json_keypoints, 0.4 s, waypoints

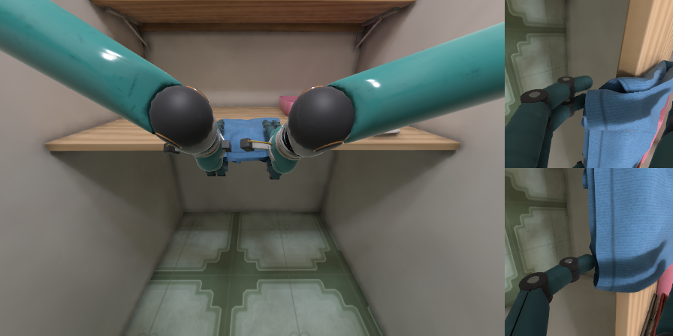R 578 -27 765, 78 18 -61, 61 2 79, 83, tips 0 -2 140, 12 98 133, -12 98 133. L 586 99 763, 79 2 -62, 62 2 79, 85, tips 0 98 132, 12 -4 145, -12 -5 145. Base. Head 2 28. Camera 189 3 953, 88 3 -47, 3 -100 0
{"right": {"points": [485.0, -48.2, 838.2, 546.5, -28.3, 724.8, 609.5, -25.9, 806.0], "thumb": [0.0, -1.5, 139.8], "index": [11.5, 98.3, 132.8], "middle": [-11.5, 98.4, 132.6]}, "left": {"points": [491.4, 96.8, 837.3, 618.2, 99.8, 804.4, 553.1, 97.5, 721.6], "thumb": [0.0, 97.8, 131.9], "index": [11.5, -4.3, 144.5], "middle": [-11.5, -4.9, 144.8]}, "base": [0.0, 0.0, 0.000], "head": [0.034, 0.489]}

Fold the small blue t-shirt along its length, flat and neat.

{"right": {"points": [473.3, -48.8, 890.6, 534.8, -29.0, 777.1, 597.8, -26.5, 858.4], "index": [11.5, 97.9, 132.1], "middle": [-11.5, 98.2, 133.1]}, "left": {"points": [464.4, 94.7, 894.4, 591.4, 97.5, 861.7, 526.0, 95.3, 778.7], "thumb": [0.0, 97.9, 131.9], "index": [11.5, -4.8, 144.5], "middle": [-11.5, -5.4, 145.1]}, "base": [0.2, 0.0, 0.000], "head": [0.033, 0.489]}
